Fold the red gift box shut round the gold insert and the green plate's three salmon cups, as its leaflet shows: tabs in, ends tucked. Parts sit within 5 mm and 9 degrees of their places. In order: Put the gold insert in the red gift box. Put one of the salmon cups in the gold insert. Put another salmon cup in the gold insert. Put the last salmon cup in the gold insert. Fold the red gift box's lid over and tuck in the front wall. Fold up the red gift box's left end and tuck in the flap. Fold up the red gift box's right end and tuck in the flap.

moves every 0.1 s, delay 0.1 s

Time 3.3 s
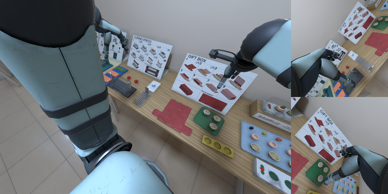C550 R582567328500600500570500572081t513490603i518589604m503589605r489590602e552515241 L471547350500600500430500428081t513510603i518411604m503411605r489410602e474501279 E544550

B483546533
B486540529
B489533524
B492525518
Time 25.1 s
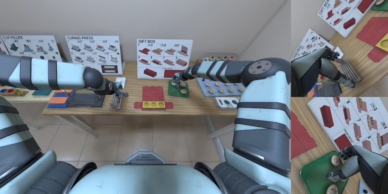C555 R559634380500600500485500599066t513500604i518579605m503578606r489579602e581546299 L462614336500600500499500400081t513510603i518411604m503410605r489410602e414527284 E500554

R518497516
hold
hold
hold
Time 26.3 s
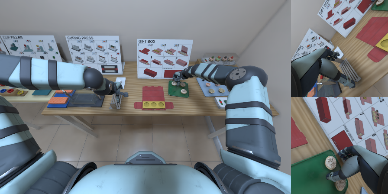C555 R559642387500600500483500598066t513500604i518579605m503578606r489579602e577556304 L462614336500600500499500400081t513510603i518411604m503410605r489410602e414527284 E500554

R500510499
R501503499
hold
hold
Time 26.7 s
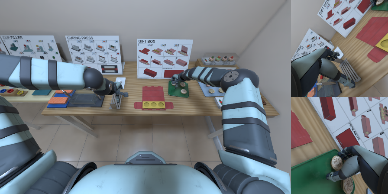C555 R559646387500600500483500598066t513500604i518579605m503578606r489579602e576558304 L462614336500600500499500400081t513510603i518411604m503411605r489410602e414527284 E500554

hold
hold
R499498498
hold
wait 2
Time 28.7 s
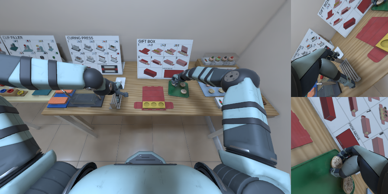C555 R559645387500600500483500598036t513515604i518564605m503564605r490559602e576558304 L462614336500600500499500400081t513510603i518411604m503410605r489410602e414527283 E500554

Rt500503500i499497500m500498500
Rt500502500i499498500
Ri500499500
Rt500502500
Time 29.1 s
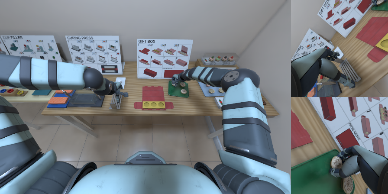C555 R559645387500600500483500598037t513514604i517563606m503564606r490558602e576558304 L462614336500600500499500400081t513510603i518411604m503410605r489410602e414527283 E500554

Rt500501500i500500499
hold
R500496499m500499500
R500481497
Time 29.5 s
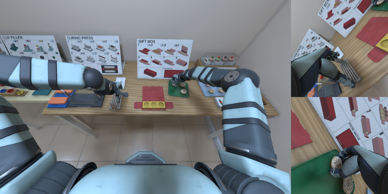C555 R559645387500600500483500598038t513513605i518564605m503563606r490558602e576557304 L462614336500600500499500400081t513510603i518411604m503410605r489410602e414527283 E500554

R497466494t500501500i500500501
R486465485
R473474475
R464485469
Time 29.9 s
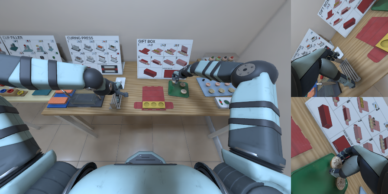C555 R555634383500600500483500598038t512513605i518564606m503564606r490558602e577549301 L462614336500600500499500400081t513510603i518411604m503410605r489410602e413527283 E500554

R460494466e493484495
R459499464
R459499464
R459498464
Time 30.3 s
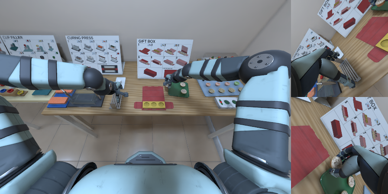C555 R538631369500600500483500598038t512513605i518564606m503564606r490558602e575540298 L462614336500600500499500400081t513510603i518411604m503410605r489410602e414527283 E500554

R458499464
R458500464
R459500464
R460499463
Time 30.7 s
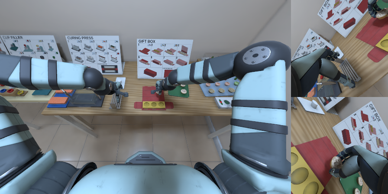C555 R521631354500600500483500598038t512513605i518564606m503564606r490558602e566535298 L462614336500600500499500400081t513510603i518411604m503411605r489410602e414527284 E500554

R461501464
R466508469
R473516477e474511507
R485513487
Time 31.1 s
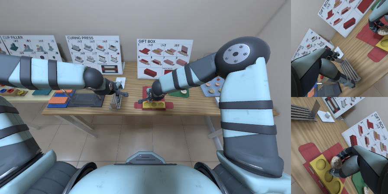C555 R504635340500600500483500598038t512513605i518564606m503564606r490558602e550534299 L462614336500600500499500400081t513510603i518411604m503410605r489410602e414527284 E500554

hold
hold
hold
Rm500499499
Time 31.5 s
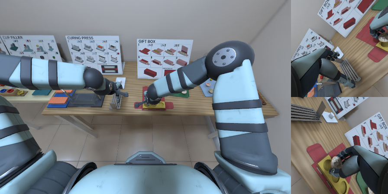C555 R503636339500600500483500598038t512513605i518564606m503564606r490558602e549535299 L462614336500600500499500400081t513510603i518411604m503410605r489410602e414527284 E500554

hold
R500504499
R499513499
R498518499
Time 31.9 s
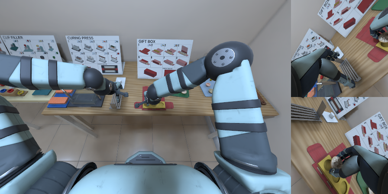C555 R502638339500600500483500598038t512513605i518564606m503564605r490558602e548537300 L462614336500600500499500400081t513510603i518411604m503410605r489410602e414527284 E500554

R499516499
R499512499
R500509498
R501506499
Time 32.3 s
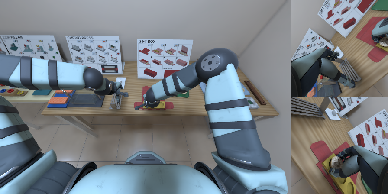C555 R502644338500600500483500598038t512513605i518564606m503563605r490558602e546541302 L462614336500600500499500400081t513510603i518411604m503410605r489410602e414527284 E500554

R501503499
hold
hold
Rt500501500
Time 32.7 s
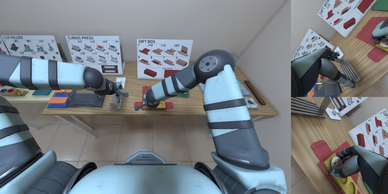C555 R502645339500600501483499598038t512513605i518563606m503563605r490558602e546542303 L462614336500600500499500400081t513510603i518411604m503410605r489410602e414527284 E500554

Rt500501500
Rt500499500m500501500
Ri500501500r500501500
Rt500499500i500502500m500502500r500502500
Rt500498500
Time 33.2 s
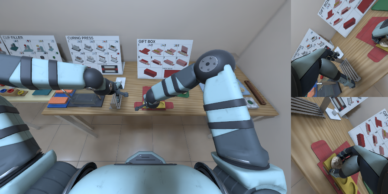C555 R502645339500600501483499598039t512512605i518563605m503564605r490558602e546542303 L462614336500600500499500400081t513510603i518411604m503411605r489410602e414527284 E500554

Rt500497500i500505500m500504500r500504500
Rt500494500i500511500m500508500r500508500
Rt500491500i500516500m500513500r500513500
R501501499t500490500i500519499m500515500r500515500
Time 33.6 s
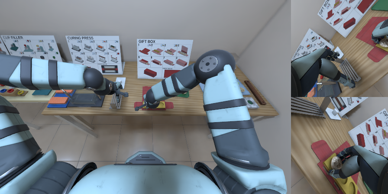C555 R502645339500600501483499598046t512509605i518567605m503568605r489563603e546542303 L462614336500600500499500400081t513510603i518411604m503410605r489410602e414527284 E500554

Rt500494500i500508499m500507500r500512500
Ri500500499
Ri500496501m500498500
hold
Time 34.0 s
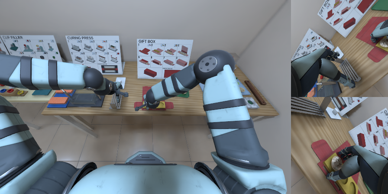C555 R502645339500600500483500598067t512500605i518580605m503580605r489579603e546542302 L462614336500600500499500400081t513510603i518411604m503410605r489410602e414527284 E500554

hold
Ri500499500
R501497499
R501487499
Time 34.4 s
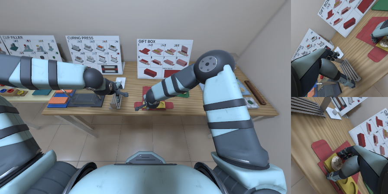C555 R502645339500600500483500598066t512500605i518578606m503579605r489579603e546542302 L462614336500600500499500400081t513510603i518411604m503411605r489410602e414527284 E500554

R502475500
R507468502
R516469507500499500500
R535481519500498500500
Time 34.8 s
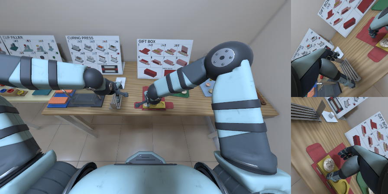C555 R505634340500600500482500598066t512500605i518578605m503579605r489579603e551533298 L462614336500600500499500400081t513510603i518411604m503410605r489410602e414527284 E500554

R553495531500497500500
R563501537500496500500
R564501536500496500500e553513496
R562500535500496500500
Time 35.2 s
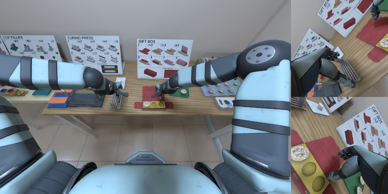C555 R525632353500600500478500598066t512500605i518578605m503579605r489579603e567534297 L462614336500600500499500400081t513510603i518411604m503410605r489410602e414527284 E500554

R562500535500496500500
R561501536500496500500
R561502537500496500500
R561502536501496500500
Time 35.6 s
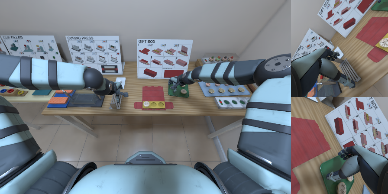C555 R552633368500600499472501596066t512500605i518578605m503579605r489579603e583540295 L462614336500600500499500400081t513510603i518411604m503410605r489410602e414527284 E500554

R561501535501497500500
R560500533501497500500
R555499530500497500500
R534498518
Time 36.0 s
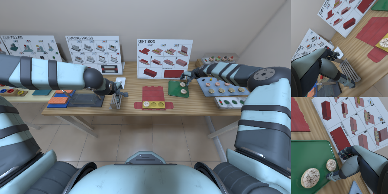C555 R580634384500600499467501594066t512500605i518578605m503579605r489579603e589554298 L462614336500600500499500400081t513510603i518411604m503410605r489410602e413527284 E500554

R511498506501499500500
R500497500
hold
R497500498
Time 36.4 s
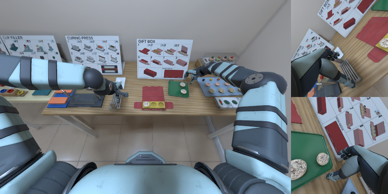C555 R583634386500600500465500594066t512500605i518578605m503579605r489579603e589556298 L462614336500600500499500400081t513510603i518411604m503410605r489410602e414527284 E500554

R489507496
R481513494
R481516495
R486517496
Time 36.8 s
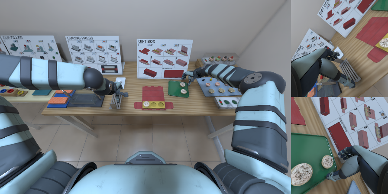C555 R577639385500600500466500594066t512500605i518578605m503579605r489579603e588556299 L462614336500600500499500400081t513510603i518411604m503411605r489410602e414527284 E500554

R492517497
R497516498
R500509499
hold
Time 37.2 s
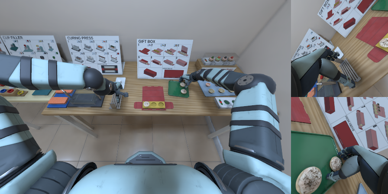C555 R576645384500600500466500594066t512500605i518578605m503579605r489579603e587559300 L462614336500600500499500400081t513510603i518411604m503410605r489410602e414527284 E500554

hold
hold
R499499499
hold
hold
R499499499
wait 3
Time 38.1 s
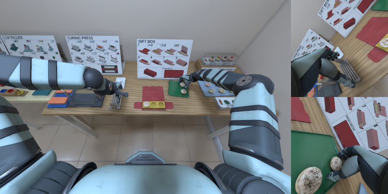C555 R575645385500600500466500594066t512500605i518578605m503579605r489579603e587560300 L462614336500600500499500400081t513510603i518411604m503411605r489410602e414527284 E500554

Rt500503500i500497500m500496500r500498499
Rt500506500i500494500m500493500r500494499
Rt500509500i500491500m500490500r500492500
Rt500511500i500490500m500489500r500490500
Rt500509500i500496500m500495500r500495500
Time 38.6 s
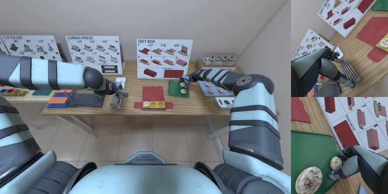C555 R575645385500600500466500594047t512509605i518569606m503568605r489571602e587560300 L462614336500600500499500400081t513510603i518411604m503410605r489410602e414527284 E500554

Rt500503500i500496500m500496500r500495500
Rt500503500i500497500r500496500
hold
Rt501506499i500496499m500497499r500495500
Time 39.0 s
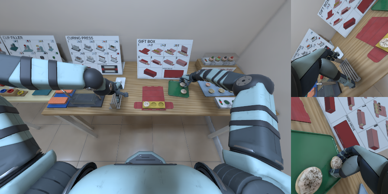C555 R575645385500600500466500594040t512513605i517565606m503565605r490565602e587560300 L462614336500600500499500400081t513510603i518411604m503411605r489410602e414527284 E500554

Rr500494500
Rt500507499i500495499m500496499r500494500
hold
Ri500496500
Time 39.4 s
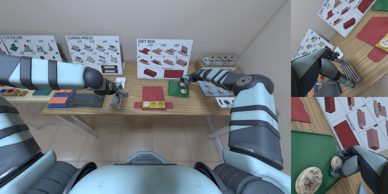C555 R575645385500600500466500594037t513514604i518564605m503564605r490559602e587560300 L462614336500600500499500400081t513510603i518411604m503410605r489410602e414527284 E500554

Rm501497500
Rt500505499i500497500
Rt500504500i500498500
Rt500503500m500498500
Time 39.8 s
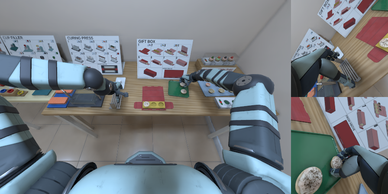C555 R575645385500600500466500594037t512514604i518564605m503564605r490558602e587560300 L462614336500600500499500400081t513510603i518411604m503410605r489410602e414527284 E500554

Rt500502500i500499500
Rt500502500m500499500
hold
R498490498t500501500
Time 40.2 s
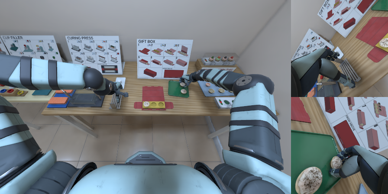C555 R575645385500600500466500594038t512513605i518564605m503564606r490558602e587560300 L462614336500600500499500400081t513510603i518411604m503410605r489410602e414527284 E500554

R497473498
R490464492500501500500
R477469481500502500500e503470489
R466481472500503500500e502472488
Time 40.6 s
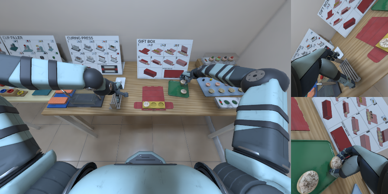C555 R572635382500600500467500594039t512513605i518564605m503564606r490558602e587553298 L462614336500600500499500400081t513510603i518411604m503411605r489410602e413527283 E500554

R460491468500504500500t501501500i499500500e498477491
R457498466499504499500e493482495
R456501465499503500500e490485498
R457501465500503500500t500501500i500499500e487486500
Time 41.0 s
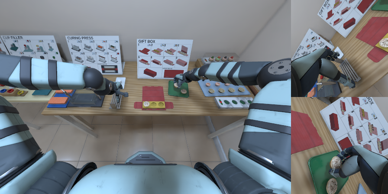C555 R553632368500600500472500596039t513512605i517564605m503564606r490558602e586540293 L462614336500600500499500400081t513510603i518411604m503410605r489410602e414527284 E500554

R456500465500503500500e483488502
R456500465500504500500
R456499466499504500500
R455498466499503500500
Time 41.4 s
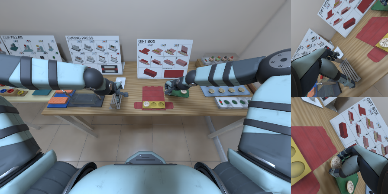C555 R537632355500600500477500597039t513512605i517564605m503564606r490558602e581536294 L462614336500600500499500400081t513510603i518411604m503410605r489410602e414527284 E500554

R456498466500503500500t499501500
R460503468500503500500
R467513473500503500500
R478515482
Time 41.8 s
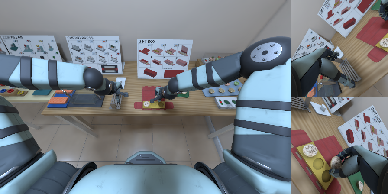C555 R518634341500600500482500598039t512512605i517564605m503564606r490558602e563532297 L462614336500600500499500400081t513510603i518411604m503410605r489410602e414527284 E500554

R490509491
hold
hold
hold
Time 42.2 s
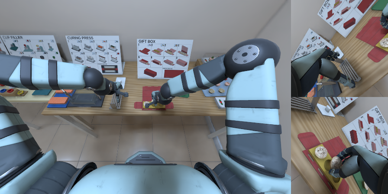C555 R515637338500600500482500598039t512512605i517564605m503564606r490558602e559534298 L462614336500600500499500400081t513510603i518411604m503410605r489410602e414527284 E500554

hold
hold
R501499500
hold
hold
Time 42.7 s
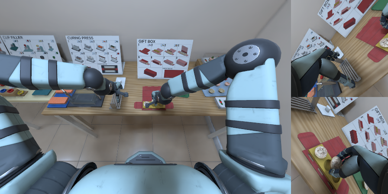C555 R515636339500600500482500598039t512512605i517564605m503564606r490558602e560534298 L462614336500600500499500400081t513510603i518411604m503410605r489410602e414527284 E500554

hold
R500507500
R499515500500501500500
R499516500
R500512499
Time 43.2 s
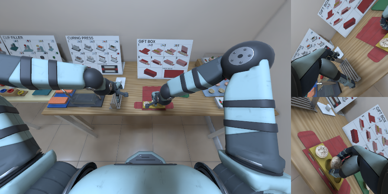C555 R515641339500600500483500599039t512512605i517564605m503564606r490558602e558537300 L462614336500600500499500400081t513510603i518411604m503410605r489410602e414527284 E500554

R500509498
R500508497
R500505498
hold
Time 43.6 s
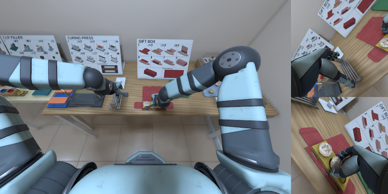C555 R515644339500600500483500599039t512512605i517564605m503564606r490558602e557539302 L462614336500600500499500400081t513510603i518411604m503410605r489410602e414527284 E500554

hold
Rt500501500
hold
Rt500499500i500501500m500501500
Rr500501500
Rt500499500i500502500m500502500r500502500
Rt500498500i500502500m500502500
Rt500496500i500504500m500504500r500504500
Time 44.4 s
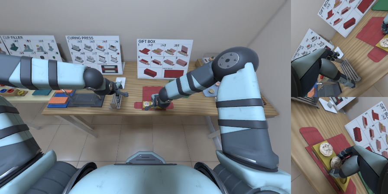C555 R515645339500600500483500599041t512511605i517564605m503564605r490559602e557540302 L462614336500600500499500400081t513510603i518411604m503410605r489410602e414527284 E500554

Rt500494500i500509500m500509500r500509500
Rt500492500i500514500m500514500r500514500
Rt500491499i500515499m500515499r500515500
Rt500494500i500506500m500507500r500511500
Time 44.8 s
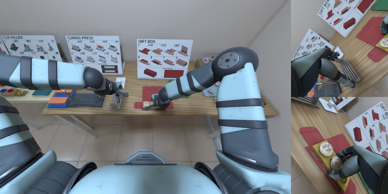C555 R515645339500600500483500599059t512504605i517576606m503576605r489571602e557540302 L462614336500600500499500400081t513510603i518411604m503410605r489410602e414527284 E500554

Rm500501500
Ri500498500
Rm500498500
Rt501501500
hold
R501497499
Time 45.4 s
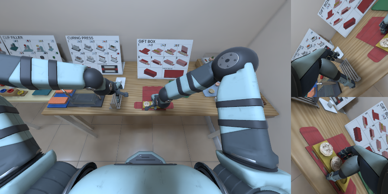C555 R515645339500600500483500599067t512499605i517579605m503579605r489579602e557540302 L462614336500600500499500400081t513510603i518411604m503410605r489410602e414527284 E500554

R500487499
R500476500
R505468502e514481488
R514468505
